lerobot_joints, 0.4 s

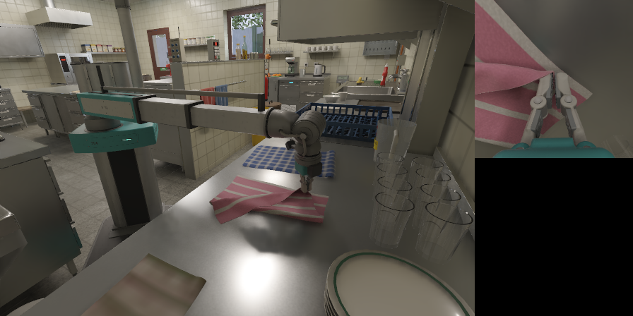R joints -43 218 237 11 -91 38, 702 669 24, -14 14 -98, -9 98 15, 2. Torso joints 566. Camera 1215 336 376, -89 23 -40, 26 97 -3
{"j1.pos": -43.4, "j2.pos": 218.0, "j3.pos": 237.3, "j4.pos": 11.4, "j5.pos": -90.6, "j6.pos": 37.7, "grip.pos": 2, "t1.pos": 565.7}

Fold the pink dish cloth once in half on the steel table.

{"j1.pos": -45.8, "j2.pos": 217.1, "j3.pos": 236.3, "j4.pos": 0.8, "j5.pos": -89.9, "j6.pos": 40.0, "grip.pos": 0, "t1.pos": 564.8}
